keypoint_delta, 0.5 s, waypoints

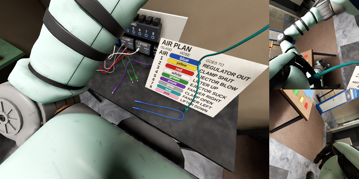R 461 271 30, -30 94 -17, 50 0 -86, 12, tips 15 22 90, 14 57 92, 5 37 62. L 304 -11 185, 31 91 27, -30 -18 94, 2, tips 16 -28 90, 15 -48 91, 6 -38 53. Base. Head 30 56. Camera 535, -4 87 49, 100 5 0

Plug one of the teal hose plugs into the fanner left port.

R500500500498500504502500496t500500501i500500499m500500500 L500500500501501495499499504t501484490i504514491m500500500
